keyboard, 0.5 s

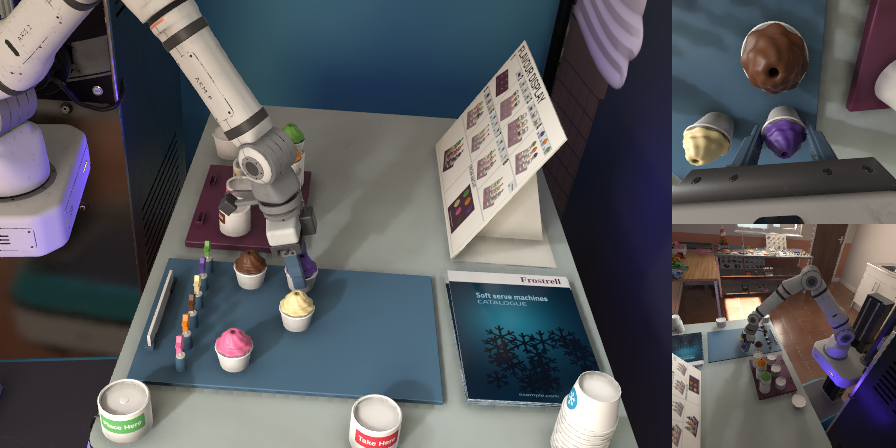R -11 812 1020, 26 97 0, 4 -1 100, 53. Camera 853, 3 57 82, 100 -6 0

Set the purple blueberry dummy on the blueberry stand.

> a11 r59 w37 x5
